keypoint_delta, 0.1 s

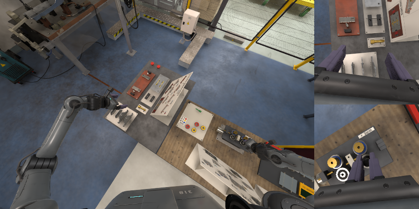R 662 817 16, 33 91 26, 62 0 -78, 17. L -256 681 290, 38 84 40, 69 3 -72, 94. Camera 930, 0 93 36, 100 0 0

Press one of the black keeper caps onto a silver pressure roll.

R500507501511500487489500513 L500500500
